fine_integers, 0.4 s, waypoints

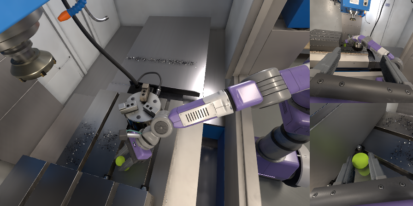R 463 -821 80, 52 -61 -59, -76 -65 0, 34. L 379 64 436, -16 -98 -7, -99 16 -4, 94. Camera 567 -608 639, -55 -23 -80, -25 96 -10
46324,-82059,8013,22748,-10563,11586,3392,37860,6402,43649,11173,-13604,10867,9400

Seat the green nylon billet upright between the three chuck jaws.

46350,-82064,14244,22732,-10537,11591,2455,37847,6430,43651,11171,-13604,10870,9400
